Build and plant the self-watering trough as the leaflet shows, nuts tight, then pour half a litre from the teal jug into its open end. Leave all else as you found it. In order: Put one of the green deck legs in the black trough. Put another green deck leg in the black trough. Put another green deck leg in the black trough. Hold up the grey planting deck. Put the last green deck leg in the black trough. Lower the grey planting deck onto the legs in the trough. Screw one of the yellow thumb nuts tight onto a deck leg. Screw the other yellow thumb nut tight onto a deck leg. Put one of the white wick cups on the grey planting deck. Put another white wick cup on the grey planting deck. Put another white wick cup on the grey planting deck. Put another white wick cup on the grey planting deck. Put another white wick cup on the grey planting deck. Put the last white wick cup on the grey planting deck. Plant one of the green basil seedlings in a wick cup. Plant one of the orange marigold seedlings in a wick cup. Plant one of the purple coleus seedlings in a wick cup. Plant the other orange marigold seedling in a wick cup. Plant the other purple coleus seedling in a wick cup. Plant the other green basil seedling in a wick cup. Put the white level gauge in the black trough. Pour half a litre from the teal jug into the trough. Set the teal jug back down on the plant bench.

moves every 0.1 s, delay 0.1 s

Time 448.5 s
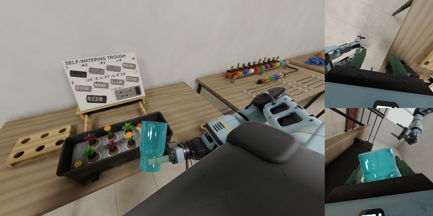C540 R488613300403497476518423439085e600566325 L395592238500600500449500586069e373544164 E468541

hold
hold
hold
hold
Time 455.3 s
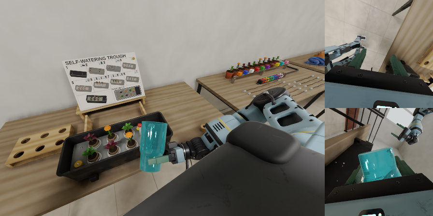C540 R488613300403497476518423439085e600566325 L395592238500600500449500586069e373544164 E468541

hold
hold
hold
hold
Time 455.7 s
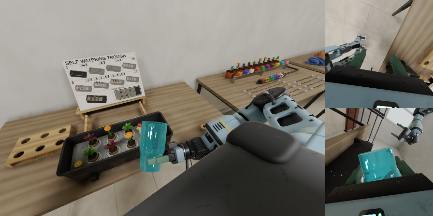C540 R488613300403497476518423439085e600566325 L395592238500600500449500586069e373544164 E468541

hold
hold
hold
hold
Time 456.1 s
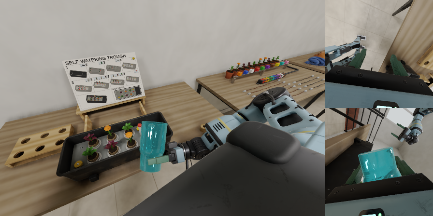C540 R488613300403497476518423439085e600566325 L395592238500600500449500586069e373544164 E468541

hold
hold
hold
hold
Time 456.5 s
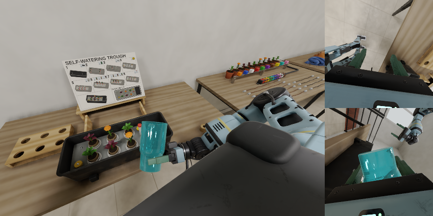C540 R488613300403497476518423439085e600566325 L395592238500600500449500586069e373544164 E468541

hold
hold
hold
hold
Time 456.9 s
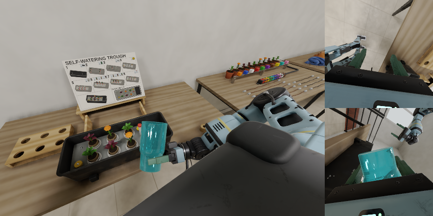C540 R488613300403497476518423439085e600566325 L395592238500600500449500586069e373544164 E468541

hold
hold
hold
hold
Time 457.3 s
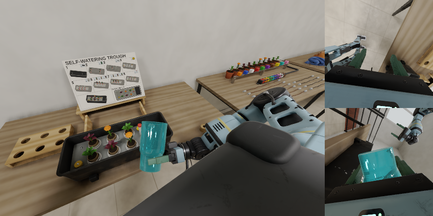C540 R488613300403497476518423439085e600566325 L395592238500600500449500586069e373544164 E468541

hold
hold
hold
hold
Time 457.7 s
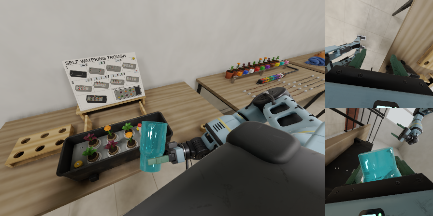C540 R488613300403497476518423439085e600566325 L395592238500600500449500586069e373544164 E468541

hold
hold
hold
hold
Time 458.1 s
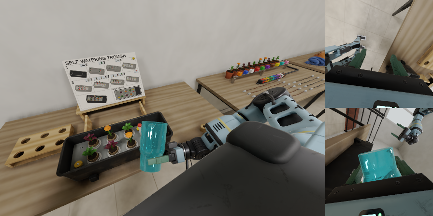C540 R488613300403497476518423439085e600566325 L395592238500600500449500586069e373544164 E468541

hold
hold
hold
R500500500503500500500
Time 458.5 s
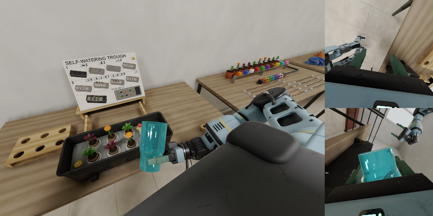C540 R488613300403497476518423439085e600566325 L395592238500600500449500586069e373544164 E468541

R500501501506500500500
R500501502508500500500
R500502503509500499500
R501501503509500499500
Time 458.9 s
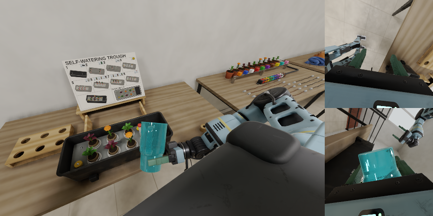C540 R488614300403499476517428433085e600566325 L395592238500600500449500586069e373544164 E468541

R501500502508500500500
R501499501505500500500
R502500501503500500500
hold
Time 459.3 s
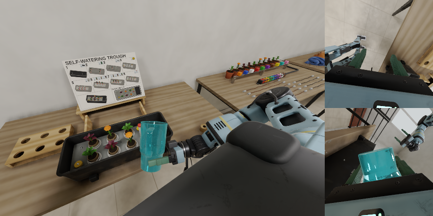C540 R489615301403502476516434426085e601565324 L395592238500600500449500586069e373544164 E468541

hold
hold
hold
hold
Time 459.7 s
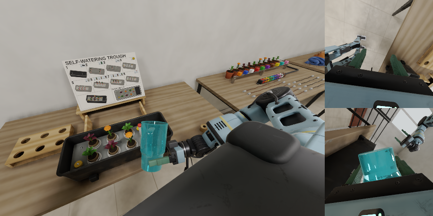C540 R489615301403502476517435426085e601565324 L395592238500600500449500586069e373544164 E468541

hold
hold
hold
hold
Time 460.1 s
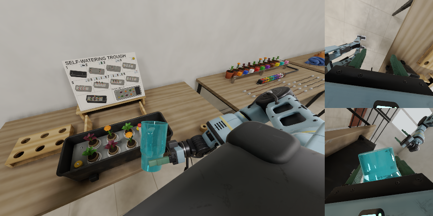C540 R489615301403502476517435426085e601565324 L395592238500600500449500586069e373544164 E468541

hold
hold
hold
hold
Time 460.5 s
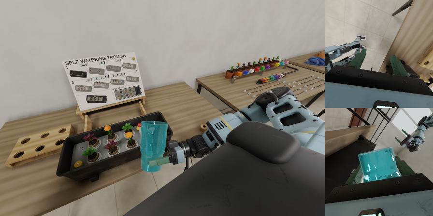C540 R489615301403502476517435426085e601565324 L395592238500600500449500586069e373544164 E468541

hold
hold
hold
hold
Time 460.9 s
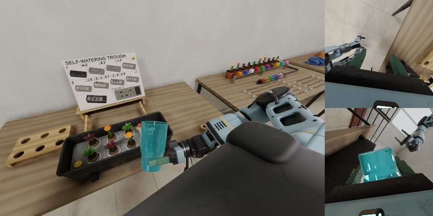C540 R489615301403502476517435426085e601565324 L395592238500600500449500586069e373544164 E468541

hold
hold
hold
hold
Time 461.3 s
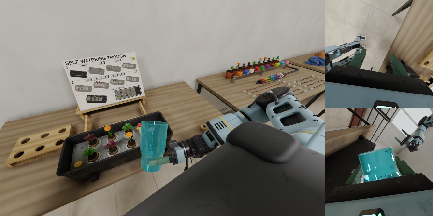C540 R489615301403502476517435426085e601565324 L395592238500600500449500586069e373544164 E468541

hold
hold
hold
hold
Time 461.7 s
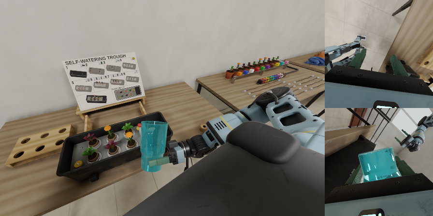C540 R489615301403502476517435426085e601565324 L395592238500600500449500586069e373544164 E468541

hold
hold
hold
hold
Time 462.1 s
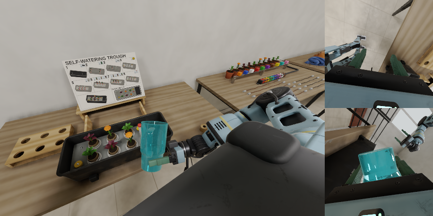C540 R489615301403502476517435426085e601565324 L395592238500600500449500586069e373544164 E468541

hold
hold
hold
hold
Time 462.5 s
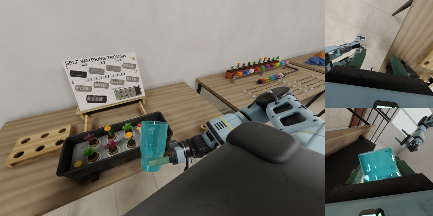C540 R489615301403502476517435426085e601565324 L395592238500600500449500586069e373544164 E468541

hold
hold
hold
hold
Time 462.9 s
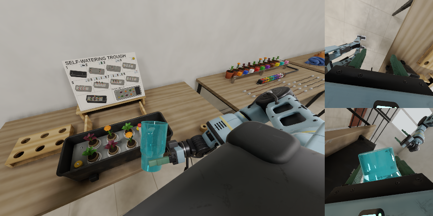C540 R489615301403502476517435426085e601565324 L395592238500600500449500586069e373544164 E468541

hold
hold
hold
hold
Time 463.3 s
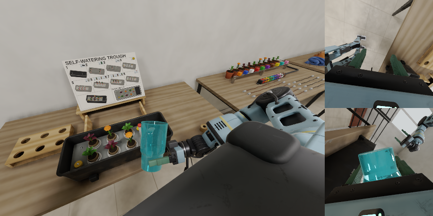C540 R489615301403502476517435426085e601565324 L395592238500600500449500586069e373544164 E468541

hold
hold
hold
hold
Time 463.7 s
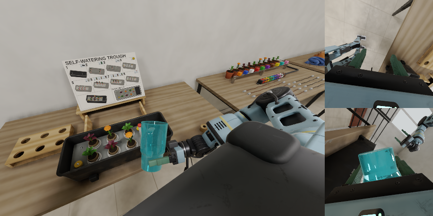C540 R489615301403502476517435426085e601565324 L395592238500600500449500586069e373544164 E468541

hold
hold
hold
hold
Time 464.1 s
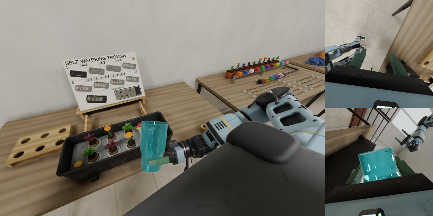C540 R489615301403502476517435426085e601565324 L395592238500600500449500586069e373544164 E468541

hold
hold
hold
hold
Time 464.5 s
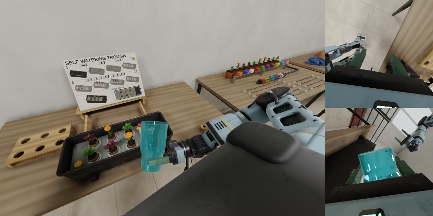C540 R489615301403502476517435426085e601565324 L395592238500600500449500586069e373544164 E468541

hold
hold
hold
hold
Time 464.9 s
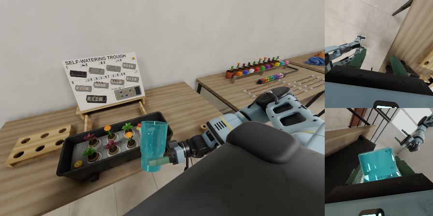C540 R489615301403502476517435426085e601565324 L395592238500600500449500586069e373544164 E468541

hold
hold
hold
hold
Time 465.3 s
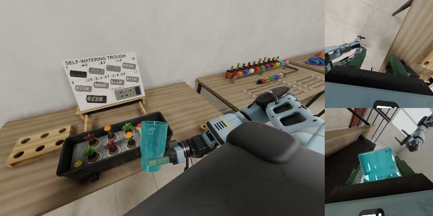C540 R489615301403502476517435426085e601565324 L395592238500600500449500586069e373544164 E468541

hold
hold
hold
hold
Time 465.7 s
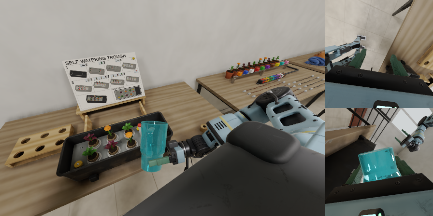C540 R489615301403502476517435426085e601565324 L395592238500600500449500586069e373544164 E468541

hold
hold
hold
hold
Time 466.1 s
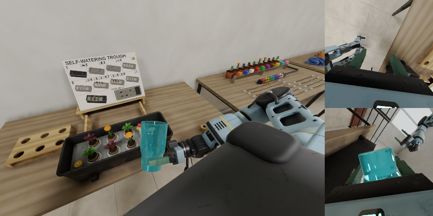C540 R489615301403502476517435426085e601565324 L395592238500600500449500586069e373544164 E468541

hold
hold
hold
hold
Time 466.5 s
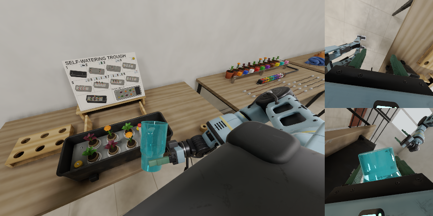C540 R489615301403502476517435426085e601565324 L395592238500600500449500586069e373544164 E468541

hold
hold
R499498499498500501500
R498497498495500501500
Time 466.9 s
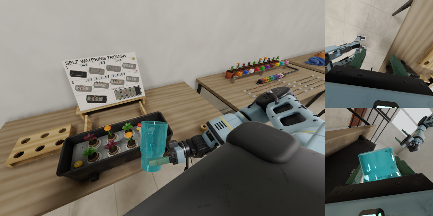C540 R489615301403502476517435426085e601565324 L395592238500600500449500586069e373544164 E468541

R498496497493500501500
R498495496492500501500
R498495496491500501500
R498496497491500501500
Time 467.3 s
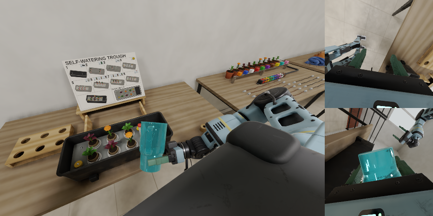C540 R488614300403498476517427434085e600566325 L395592238500600500449500586069e373544164 E468541

R499496497493500501500
R499496498495500501500
R499497499496500501500
R500497499
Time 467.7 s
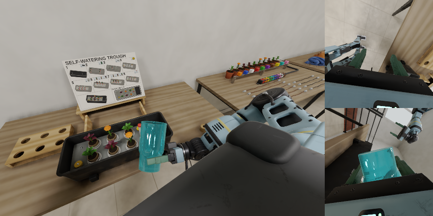C540 R488613299403495477518420442085e599566325 L395592238500600500449500586069e373544164 E468541

R500497500499500501500
R500497500499500501500
R500497500499500500500
R500497500499500500500
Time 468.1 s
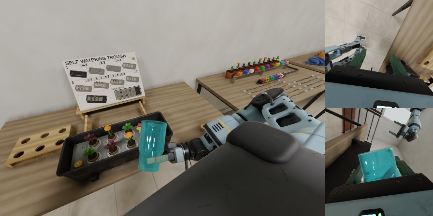C540 R487612299403493477519419445085e599567325 L395592238500600500449500586069e373544164 E468541

R500497500499500501500
R500498500499500501500
R500498500498500500500
hold
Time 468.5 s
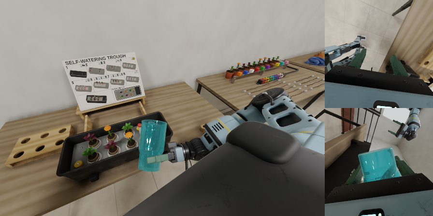C540 R488611299403493477519417447085e599566325 L395592238500600500449500586069e373544164 E468541

R500497500499500501500
R500497500499500501500
R500497499499500500500
R500497499499500500500
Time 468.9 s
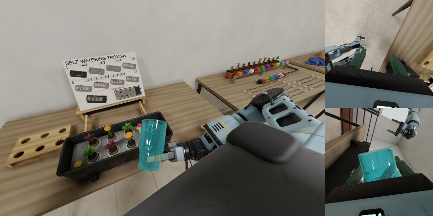C540 R488611299403492477519416450085e599566325 L395592238500600500449500586069e373544164 E468541

R500498499498500501500
R500498500
R500498500499500500500
R500497500499500500500
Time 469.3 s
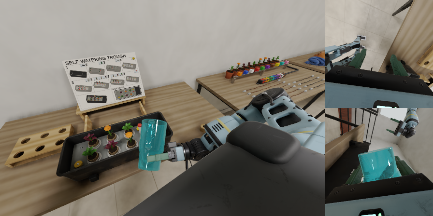C540 R488610299403491477519414452085e599566325 L395592238500600500449500586069e373544164 E468541

R500497500499500500500
R499497500499500501500
R499498500498500501500
R499498500
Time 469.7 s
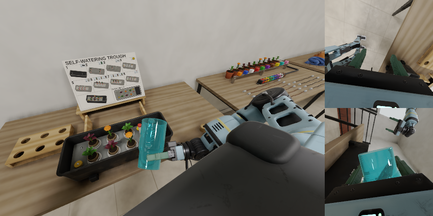C540 R487610299403490478520413454085e599566325 L395592238500600500449500586069e373544164 E468541

R500498500499500500500
R500497499499500500500
R501498499499500500500
R500497500499500501500
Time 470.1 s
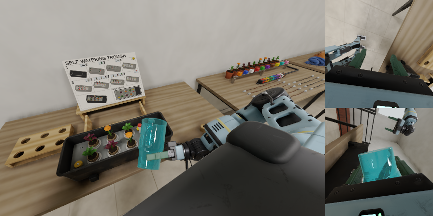C540 R487609299403489478519412457085e599566325 L395592238500600500449500586069e373544164 E468541

R500497500498500501500
R499497500
R500498500499500500500
R500497500499500500500
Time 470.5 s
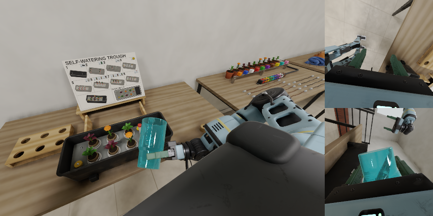C540 R487608299403488478520411459085e599566325 L395592238500600500449500586069e373544164 E468541

R500498500499500501500
R500498500499500501500
R500498500499500500500
R500498500499500500500
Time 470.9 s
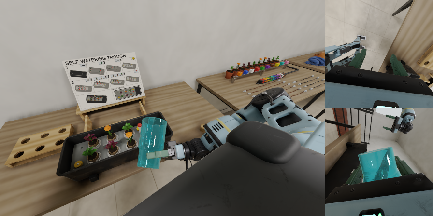C540 R487608299403487479520410461085e599566325 L395592238500600500449500586069e373544164 E468541

R500498500
R500499500499500500500
R500498500
hold
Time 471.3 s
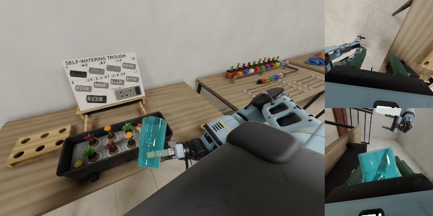C540 R487607299403487479520409463085e599566325 L395592238500600500449500586069e373544164 E468541

R500498500500500501500
R500499500499500501500
R500499500
hold
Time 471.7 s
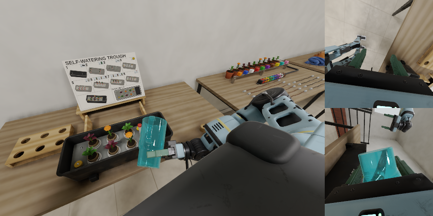C540 R487607299403486479521409465085e599566325 L395592238500600500449500586069e373544164 E468541

R500498500500500500500
hold
R500498500499500500500
hold
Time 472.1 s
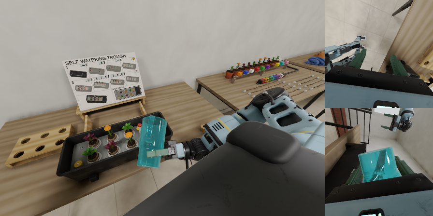C540 R487607299403486479521409465085e599566325 L395592238500600500449500586069e373544164 E468541

hold
R499499500
hold
R500499500
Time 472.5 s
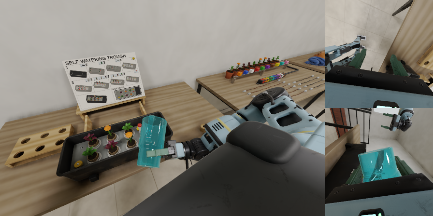C540 R487607300403486479521408466085e599566325 L395592238500600500449500586069e373544164 E468541

hold
hold
R500502499503500500500
R500505499506500500500
